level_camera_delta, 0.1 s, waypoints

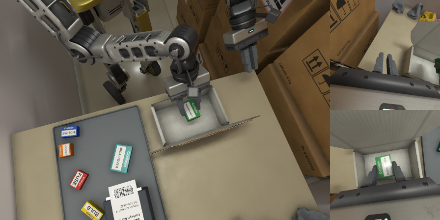R 78 536 157, 19 87 -46, -92 -1 -39, 39. L 264 509 281, 37 64 -67, -88 0 -48, 11. Base. Camera 642, 1 96 27, 100 -1 0

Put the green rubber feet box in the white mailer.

R562506514500506499493 L499500499500500500500 B500500500
